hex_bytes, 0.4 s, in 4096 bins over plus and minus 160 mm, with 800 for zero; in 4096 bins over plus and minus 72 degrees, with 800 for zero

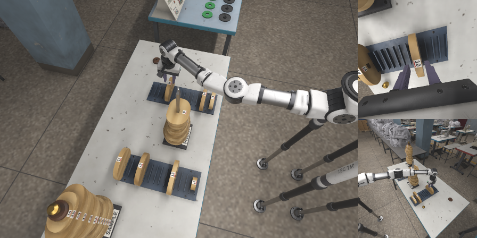R -43 916 745, 0 100 0, -97 0 25, 36. Base. Camera 1057, 1 88 48, 100 -1 0

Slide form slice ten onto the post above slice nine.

80C80E903800800800ABD800800800
